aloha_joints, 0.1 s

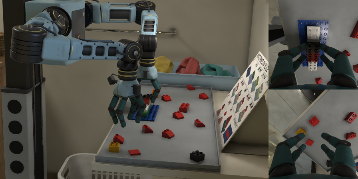R joints 36 87 -45 127 83 -84 -11, 361 -341 100, 0 0 -100, 64 77 1, 42, tips 18 -30 131, 19 29 131, -19 30 131, -19 -29 131. L joints 93 24 -108 110 -94 73 86, 383 32 67, 1 0 -100, 100 -1 1, 27, tips 18 22 130, 19 -22 130, -19 -29 131, -19 29 131. Torso joints 681. Base. Camera 552 -1675 559, -12 96 -26, 99 13 3
[1.628, 0.416, -1.882, 1.925, -1.635, 1.280, 1.500, 0.24, 0.018, 0.022, 0.130, 0.019, -0.022, 0.130, -0.019, -0.029, 0.131, -0.019, 0.029, 0.131, 0.631, 1.526, -0.784, 2.219, 1.448, -1.465, -0.191, 0.38, 0.018, -0.030, 0.131, 0.019, 0.029, 0.131, -0.019, 0.030, 0.131, -0.019, -0.029, 0.131, 0.681, 0.000, 0.000, 0.000]

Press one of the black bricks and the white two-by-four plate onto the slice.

[1.636, 0.472, -1.889, 1.959, -1.632, 1.281, 1.466, 0.11, 0.018, 0.020, 0.129, 0.019, -0.019, 0.129, -0.019, -0.029, 0.131, -0.019, 0.029, 0.131, 0.630, 1.527, -0.784, 2.218, 1.448, -1.464, -0.192, 0.38, 0.018, -0.030, 0.131, 0.019, 0.030, 0.131, -0.019, 0.029, 0.131, -0.019, -0.029, 0.131, 0.681, 0.000, 0.000, 0.000]
